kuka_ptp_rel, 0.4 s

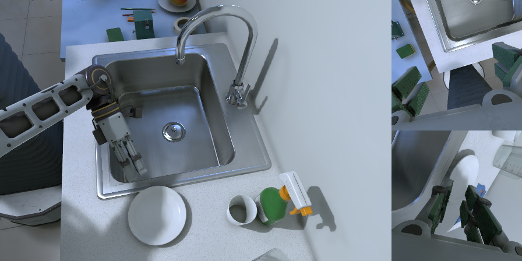R joints 116 55 -129 111 54 -97 35, 583 -438 991, 27 -73 -63, 22 -59 78, 25. L joints 105 29 -74 105 -78 101 -100, 473 9 1203, 15 -9 -98, -1 -100 9, 112. Torso joints 330. Camera 637 -701 1629, 17 47 -87, 97 -21 7

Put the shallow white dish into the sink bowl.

R: PTP_REL {A1 -9.45, A2 1.67, A3 4.20, A4 -3.77, A5 -6.16, A6 2.56, A7 -0.35}
L: PTP_REL {A1 0.02, A2 0.04, A3 0.04, A4 0.08, A5 0.03, A6 0.02, A7 0.04}
